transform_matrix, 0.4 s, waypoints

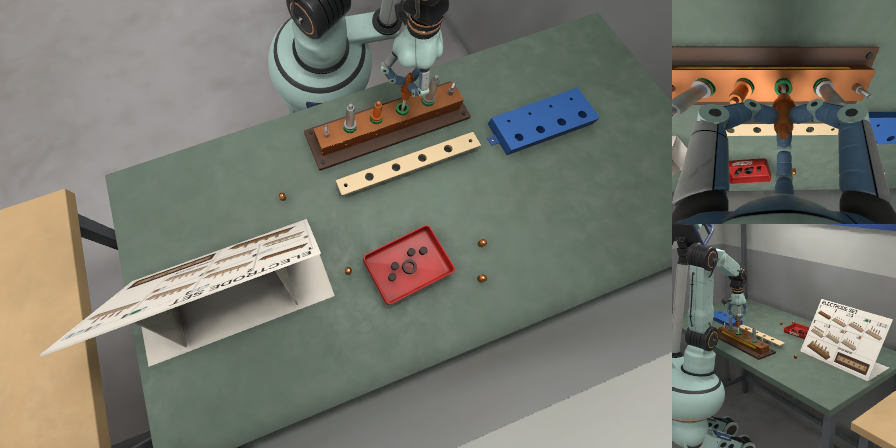R 230 155 140, 0 1 -100, 35 94 1, 14, tips 0 -16 132, 14 7 132, -12 7 132. Base. Camera 716 -91 760, -30 4 -95, 19 98 -2
matrix: -0.937 0.348 -0.005 0.230 0.348 0.937 0.014 0.155 0.009 0.011 -1.000 0.140; gripper: 0.014; thumb: 0.000 -0.016 0.132; index: 0.014 0.007 0.132; middle: -0.012 0.007 0.132
base: 0.000 0.000 0.000

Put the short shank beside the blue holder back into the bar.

matrix: -0.938 0.348 -0.001 0.231 0.348 0.938 -0.007 0.155 -0.002 -0.007 -1.000 0.137; gripper: 0.000; thumb: 0.000 -0.011 0.128; index: 0.005 0.002 0.125; middle: -0.003 0.003 0.126
